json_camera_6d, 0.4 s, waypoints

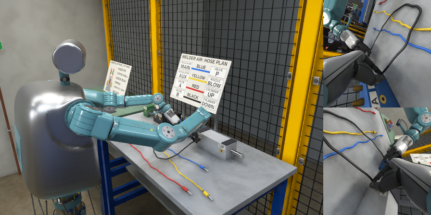R 182 176 1379, 32 80 51, -58 -27 77, 0, tips 18 36 125, 16 54 126, 7 45 63. L 97 137 1493, 37 77 53, -57 -26 78, 0, tips 18 -35 125, 17 -53 126, 6 -44 63. Base. Camera 1534, -2 -94 -34
{"right": {"position": [0.182, 0.176, 1.379], "rotation": [-0.753, 0.538, -0.379, -0.578, -0.265, 0.772], "gripper": 0.000, "thumb": [0.018, 0.036, 0.125], "index": [0.016, 0.054, 0.126], "middle": [0.007, 0.045, 0.063]}, "left": {"position": [0.097, 0.137, 1.493], "rotation": [-0.738, 0.583, -0.340, -0.568, -0.263, 0.780], "gripper": 0.000, "thumb": [0.018, -0.035, 0.125], "index": [0.017, -0.053, 0.126], "middle": [0.006, -0.044, 0.063]}, "base": [0.000, 0.000, 0.000]}

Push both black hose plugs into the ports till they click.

{"right": {"position": [0.192, 0.174, 1.385], "rotation": [-0.756, 0.547, -0.359, -0.565, -0.268, 0.780], "gripper": 0.000, "thumb": [0.016, 0.050, 0.120], "index": [0.018, 0.041, 0.121], "middle": [0.007, 0.045, 0.063]}, "left": {"position": [0.105, 0.134, 1.501], "rotation": [-0.736, 0.589, -0.335, -0.567, -0.265, 0.780], "gripper": 0.000, "thumb": [0.016, -0.049, 0.120], "index": [0.019, -0.038, 0.121], "middle": [0.006, -0.044, 0.063]}, "base": [0.000, 0.000, 0.000]}
